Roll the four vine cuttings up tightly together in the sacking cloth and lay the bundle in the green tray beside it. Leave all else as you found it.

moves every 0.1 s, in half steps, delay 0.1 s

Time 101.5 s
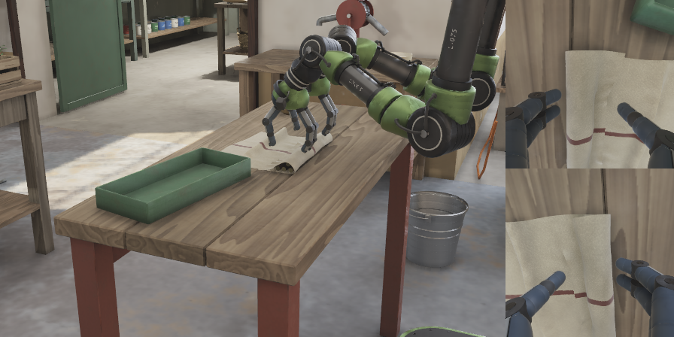C519 R541621662497600502590503457064t500460645i512541646m488541646e641593653 L525622628497600501409497542070t500543645i512457647m488456647e598593557

R517522490506500511500t500499500 L518522493506500511500t500493500i500505500m500505500
R509514495i500501500 L511514496t500499500i500501500m500503500
Ri500501500 Lt500495500i500504500m500504500
Lt500502500i500499500m500501500
hold
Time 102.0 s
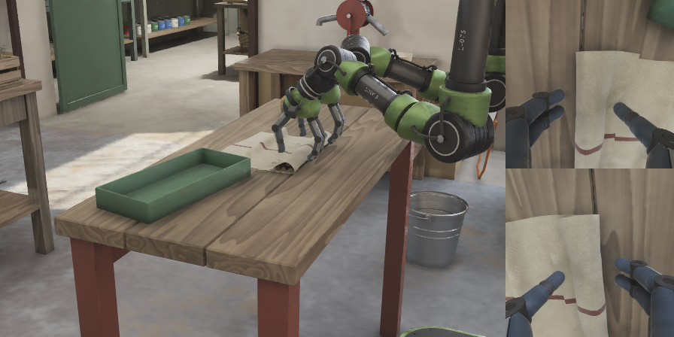C519 R543625661492600504590509457064t500459645i512539646m488540646e647593653 L527625627491600503410491542061t500539646i512461647m488460647e601593553

R503500499 Lm500499500
hold
hold
R503498499
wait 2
R503502499498500495500t500503500i500498500m500498500 L502502501498500495500t500497500i500502500m500502500
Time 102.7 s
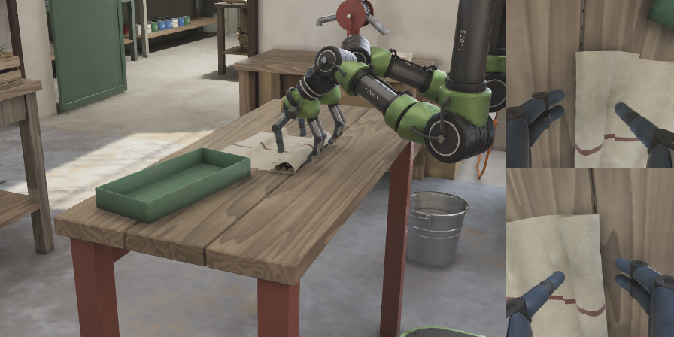C519 R544625661492600504590509457064t500459645i512539646m488540646e647593653 L527625627491600503410491542064t500541645i512460647m488460647e601593552

R501504498496500489500t500505500i500496500m500496500 L501504503496500489500t500495500i500504500m500504500
R498506499492500483500t500501500i500499500m500499500 L499506502492500483500t500499500i500501500m500501500
R494508499488500477500t500504500i500497500m500497500 L499510502488500477500t500496500i500504500m500504500
R493510501486500472500i500497500m500497500 L497510503486500472500
R493510501485500469500t500505500i500495500m500495500 L494512504485500469500t500495500i500505500m500505500
